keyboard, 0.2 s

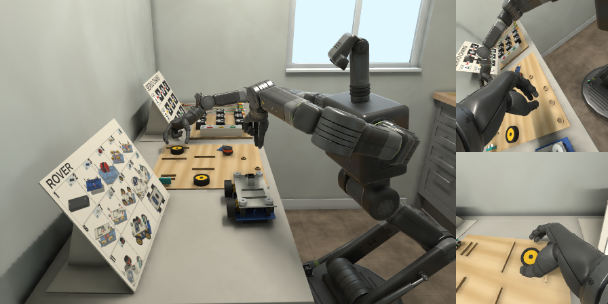R -218 493 1347, -5 71 -71, -100 0 7, 68, tips 15 5 125, 24 88 125, 7 89 126, -10 40 66, -21 40 59. L 109 411 1095, 0 100 0, 6 0 -100, 5, tips 15 -37 125, 24 -56 125, 6 -57 125, -10 -40 66, -21 -39 59. Base. Camera 551, 0 38 93, 100 0 0

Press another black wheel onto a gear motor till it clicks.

R> f10 s1 e1
